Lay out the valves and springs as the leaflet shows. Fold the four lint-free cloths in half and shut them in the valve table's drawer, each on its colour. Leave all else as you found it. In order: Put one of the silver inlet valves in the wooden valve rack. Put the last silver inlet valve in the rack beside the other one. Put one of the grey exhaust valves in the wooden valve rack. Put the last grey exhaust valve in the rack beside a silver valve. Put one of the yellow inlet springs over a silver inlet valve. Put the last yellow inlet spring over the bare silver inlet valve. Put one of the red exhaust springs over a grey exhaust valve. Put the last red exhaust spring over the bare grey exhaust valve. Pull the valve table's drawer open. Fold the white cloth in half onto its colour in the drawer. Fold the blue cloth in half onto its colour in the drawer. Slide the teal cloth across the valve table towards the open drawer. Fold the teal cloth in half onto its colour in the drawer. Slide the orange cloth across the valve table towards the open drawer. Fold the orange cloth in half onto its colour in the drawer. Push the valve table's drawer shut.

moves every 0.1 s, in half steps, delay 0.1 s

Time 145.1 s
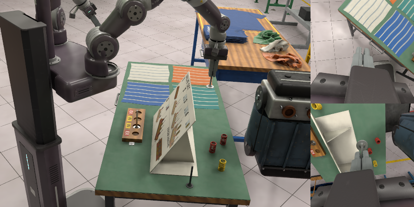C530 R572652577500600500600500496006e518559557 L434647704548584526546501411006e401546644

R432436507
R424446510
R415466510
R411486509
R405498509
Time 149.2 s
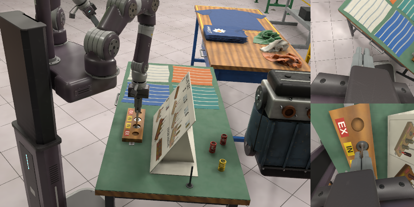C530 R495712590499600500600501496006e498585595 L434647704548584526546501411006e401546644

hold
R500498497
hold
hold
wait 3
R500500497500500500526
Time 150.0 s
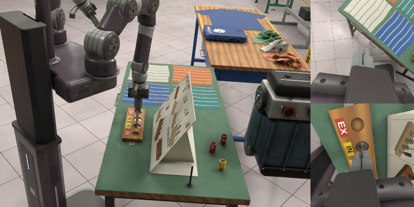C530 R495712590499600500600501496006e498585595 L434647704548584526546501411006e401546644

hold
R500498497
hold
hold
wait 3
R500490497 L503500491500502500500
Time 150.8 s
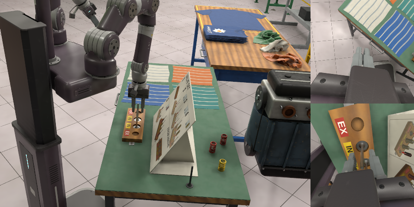C530 R495712590499600500600501496032e498585595 L434647704548584526546501411006e401546644

R501470496 L512506479500508500500
R503446494 L523510464500514500500
R503426494 L534514447500520500500
R501414496 L541516437500526500500
R501410496 L540522433500528500500
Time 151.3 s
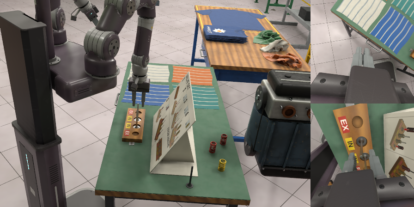C530 R495701589500600500600500496032e497574591 L439650697550584521538501407006e402547642

R504418482500500500500 L538526434499526499500
R513440452 L538526437499526499500
R523464427 L540524436500526500500
R529482417e537482441 L537522436501526499500
R531492413e545490441 L535520437500526500500
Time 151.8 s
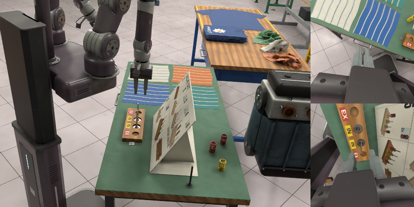C530 R498682578500600501600500496032e498555573 L451658678554584506511501401006e408551640

R529494412 L537520438500528500500
R528494410 L537522438499528499500
R526494409e525496416 L535522437499526499500e516510501
R526494409 L535520437500526500500e531510497
R528494410 L538520437500526500500
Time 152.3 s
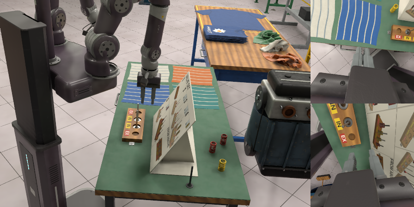C530 R506681557499600501600501496032e507554556 L460664663554584493488500401006e414554639

R526494412 L540522438499526499500
R525494413500500497500 L537524441500526497500
R524492412503500497500 L533526440500526500500
R518492412504500498500 L533526440500526500500
R517492416504502498500 L530522443499524499500
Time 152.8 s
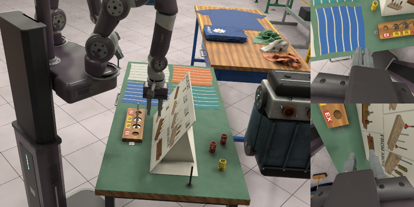C530 R512680533500600503600500496032e511553531 L471671646550584481464500407006e423559637

R514494428504502498500 L524518451499520499500
R511496436503500500500 L520516461501518499500
R510496443503500500500 L519514466500516500500
R512496450e489500459 L515510470499514499500
R513496454501500499500 L512510473499512499500
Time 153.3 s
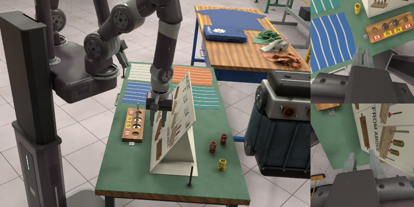C530 R515680514500600509600500496032e512553510 L478676633545584471446500416006e431563635

R509496453501500499500 L512510473500512500500
R506496456503500500500 L514506471500512500500
R519500449504500501500 L519514463499516499500
R534502436507500501500 L527520451499520499500
R547506431510500501500 L531524444500520500500
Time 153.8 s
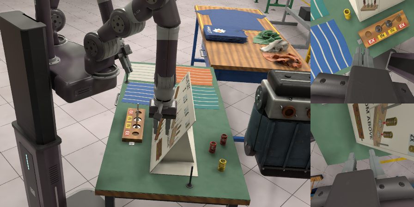C530 R520680502501599512600499496032e508554502 L483680624541584465436500424006e437567632

R555508437511500500500 L531526444501516499500
R562512444511500500500 L530532446500510497500
R565514446511500497500 L531536447499504499500
R564526459510500498500 L531542450
R562542473507500498500 L530548454
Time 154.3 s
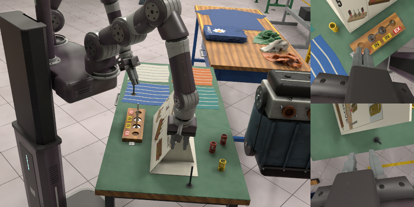C530 R535683485500597523600501496032e511565492 L492689609536584460426500432006e446576624

R554554490 L522554466
R541562506 L511554483e527550490
R523556514e517536502 L501546496e517542497
R509542514 L497534500
R502524510 L496518502
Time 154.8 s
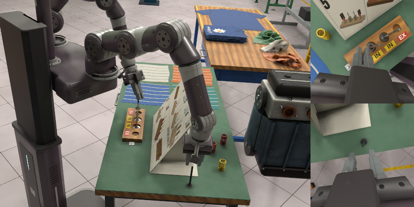C530 R548698482500597526600501496032e520582489 L497703601537584460426500432006e453589620

L496506502
hold
hold
hold
hold
R497498503
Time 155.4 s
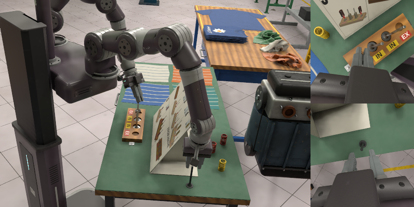C530 R549701483501597526600500496032e521585489 L497705601537584460426500432006e453592620

R496498504 L497500503
hold
hold
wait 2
L500502500
L503504500
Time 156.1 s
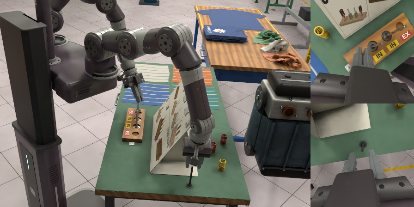C530 R549701483501597526600500496032e521584489 L497706601537584460426500432006e454592620

L503506500
L500506500
L499504501
L497504500
L497504500
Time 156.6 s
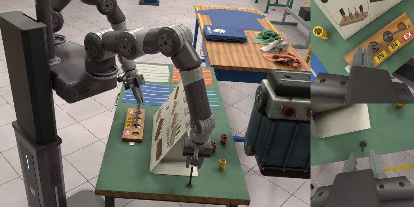C530 R549701483501597526600500496032e521584489 L498707601537584460426500432006e454594620

L496504502
L496504502
L497506500
L497504500
L497502500
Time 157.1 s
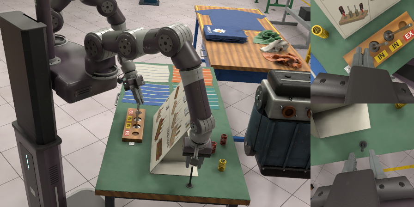C530 R549701483501597526600500496032e521584489 L498709601537584460426500432006e454595620

L497502500
L497504500
L497502500
L497502500
hold
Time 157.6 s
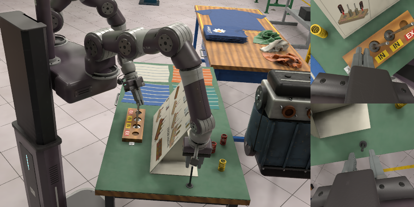C530 R549701483501597526600500496032e521584489 L498710601537584460426500432006e454596620

L497498500
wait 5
L497498500500500500540
L496498502500500500540
L496498502500500500540
L497500500500500500514
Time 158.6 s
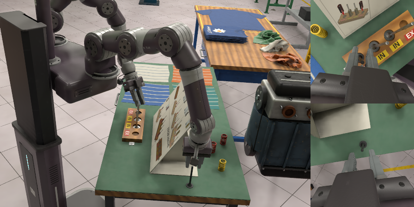C530 R549701483501597526600500496032e521584489 L498710601537584460426500432036e454596620

hold
L499498501
hold
hold
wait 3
R499500501 L493490504
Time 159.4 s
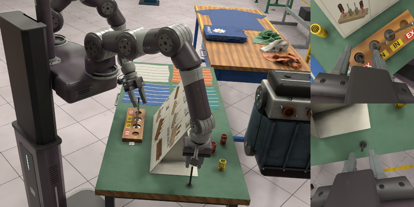C530 R549701483501597526600500496032e521584489 L498711601537584460426500432050e454597620

R497502503 L487476510
R497506506 L481462517
R497510506 L476450525
R497512506 L492454531
R497514506 L515470536500502500500
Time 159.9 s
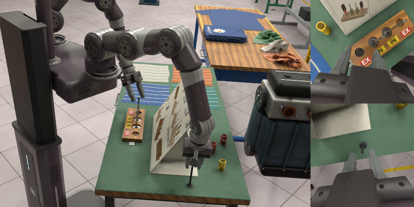C530 R549703484501597526600500496032e522586489 L494703605537584460427500432050e451589623

R500514506 L536490537
R500514506 L552506536500500500500
R500514506 L556514534
R499514504 L556514531
R496514504 L556514531
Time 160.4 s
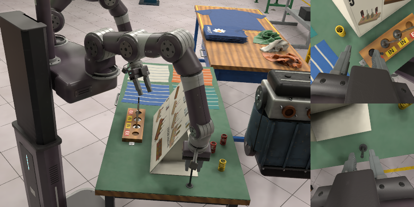C530 R549707486501597526600500496032e523589489 L505701615536584460426500433050e456590628

R496514504 L557514533
R499514504 L556522526
R500514506 L551532513
R499514504 L541540498
R497510503 L529544487
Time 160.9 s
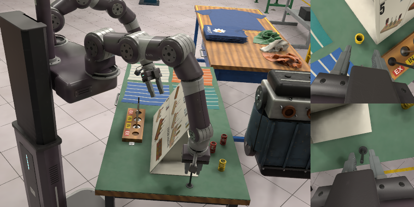C530 R549712487501597526600500496032e524594489 L521709621536584460426499433050e464604631

R499508501 L519538483
R497506503 L512526484
L508514489
R497500500
hold
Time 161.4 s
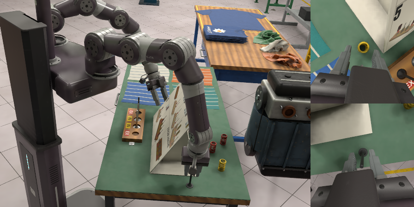C530 R549714488501597526600500496032e525595490 L526717618536584460426500433050e466612629

R497498500
R497496500500500500492
L497500497
R496498502500500500492 L498506496
R494498500 L500512492
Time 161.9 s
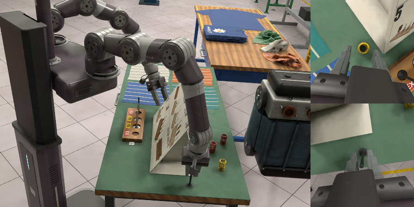C530 R549714488501597526600500496024e525595489 L526717617537584460426500433050e466612629

R494498500500500500493 L503516489
L504518487
R497498500500500500497 L503516489
L501512493
R499498501500500500497 L501508496
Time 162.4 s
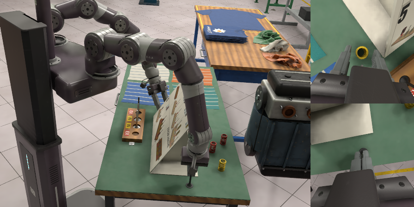C530 R549714488501597526600501496006e525595489 L527722615537584460426500433050e467617627

hold
hold
L497498500499500499495
hold
L497498500500500500495
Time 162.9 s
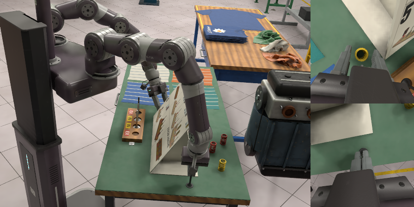C530 R549714488500597526600501496006e525596490 L528723614537584460426500433044e467619627

hold
L497498500500500500495
hold
L497498500500500500495
hold
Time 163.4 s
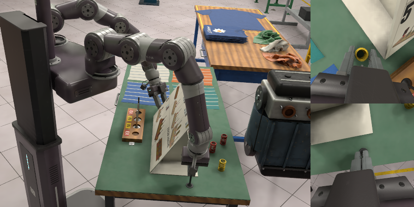C530 R549714488501597526600501496006e525596490 L528723614537584460426500433034e467619627

L497498500501500499495
hold
L499498499500500500495
hold
hold
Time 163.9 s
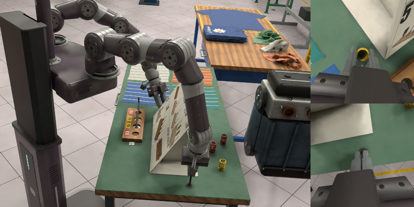C530 R549714488501597526600501496006e525596489 L528723614537584460426500433026e467619627

hold
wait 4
R496476499
R496450496
R491426495
R482414496500498500500
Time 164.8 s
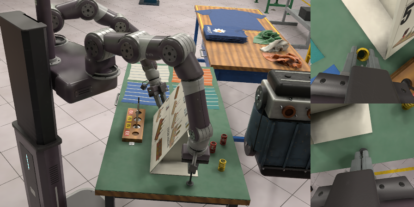C530 R549710487501597526600500496006e524591490 L528723614537584460426500433026e467619627

R453426500500492500500
R424450502501488501500
R408468506501486501500
R404476511501484501500
R406478518501482501500
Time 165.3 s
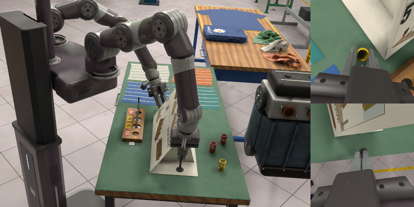C530 R532693487499597525600499504006e513571488 L528723614537584460426500433026e467619627

R411480526501480501500
R429486551500476503500
R448492577499470501500
R464498596500466500500
R472502598503466500500
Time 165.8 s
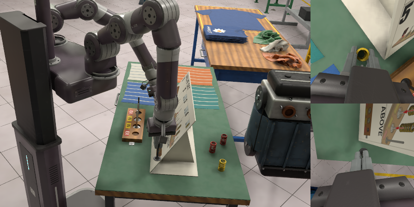C530 R515690498494597524597500524006e510565491 L528723614537584460426500433026e467619627

R475500595503468500500
R474500591500468500500
R474500588500466500500
R471502588503466500500
R466504587503470500500
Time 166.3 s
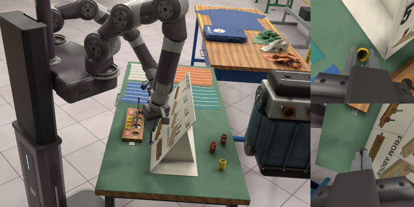C530 R509690523486597520585501553006e518565510 L528723614537584460426500433026e467619627

R462506586503472500500
R459508586503472500500
R458508587501472499500
R455508587501472499500
R456512583503474500500
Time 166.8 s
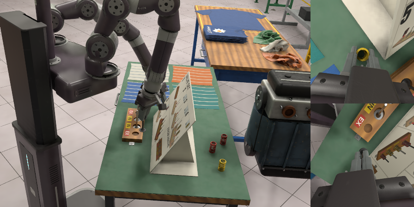C530 R498693549481597515565501576006e512568543 L528723614537584460426500433026e467619626

R466530564503480500500
R475550543503488500500
R488550521503494500500
R496538507
R500520500
